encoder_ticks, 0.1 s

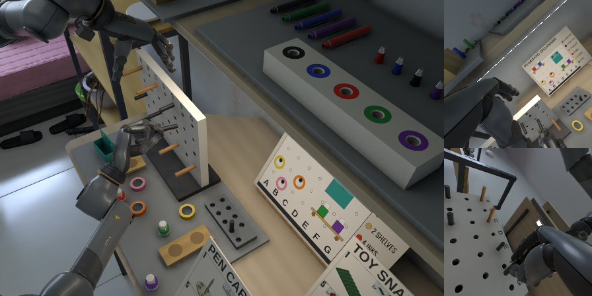R joints 52 52 -77 96 -79 -53 104, 641 -20 234, 99 8 -8, 2 61 79, 0, tips 17 37 123, 25 59 125, 6 46 122, -14 43 57. L joints 97 32 -53 84 63 -99 65, 630 -38 432, 0 0 -100, -100 0 0, 96, tips 17 13 122, 29 -106 123, 6 -107 125, -18 -107 121. Torso joints 730. Camera 476 -727 921, 30 62 -73, 90 -44 0
2640,2637,1176,3137,1149,1447,3235,0,17,37,123,25,59,125,6,46,122,-14,43,57,3151,2411,1440,2998,2764,920,2788,96,17,13,122,29,-106,123,6,-107,125,-18,-107,121,730

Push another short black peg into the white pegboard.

2661,2619,1164,3088,1065,1429,3283,0,19,45,121,24,51,122,6,45,122,-14,43,57,3151,2411,1440,2998,2764,920,2788,96,17,13,122,29,-106,123,6,-107,125,-18,-107,121,730
